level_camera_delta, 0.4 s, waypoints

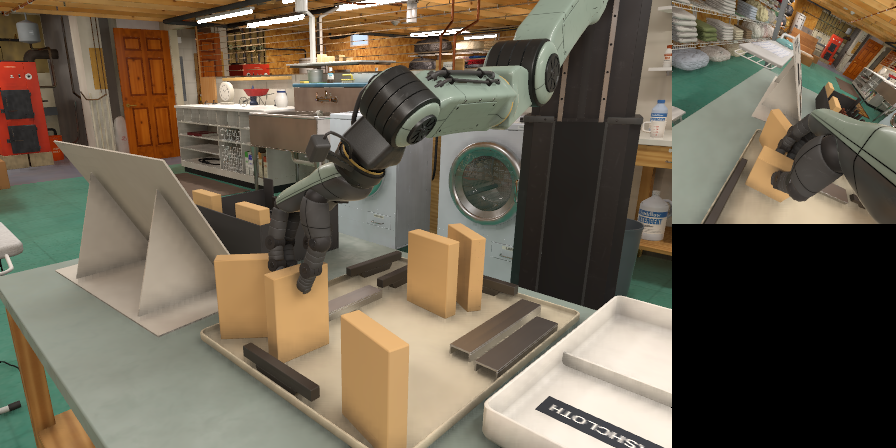R -58 251 615, -16 98 -13, -62 0 78, 19, tips 19 37 148, 31 75 150, 8 75 150, -14 49 74. Base. Camera 370, 0 28 96, 100 2 0

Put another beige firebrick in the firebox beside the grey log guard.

R500479501500500500485t504531487i497483494m499484493r500502495 B500500500
